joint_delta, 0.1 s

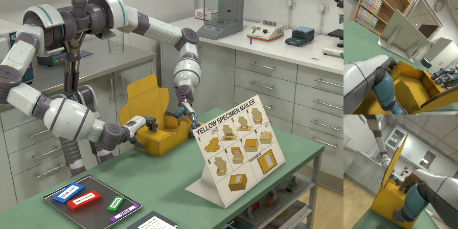R joints 95 53 -110 93 -4 49 65, 610 -105 953, -5 62 -78, -7 78 62, 67, tips 22 15 153, 30 102 155, 6 102 154. L joints 51 62 -73 113 132 6 1, 593 101 912, 6 -92 -38, -100 -7 0, 119, tips 20 29 142, 30 -146 142, 6 -146 143. Torso joints 528. Base. Camera 1962 -1328 1905, -63 65 -42, 72 69 -2

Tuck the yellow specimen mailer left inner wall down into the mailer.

R510497490504489490513499t500500500i500500500m500500500 L501500499500501500500500t501501500i500501500m500499500 B500500500
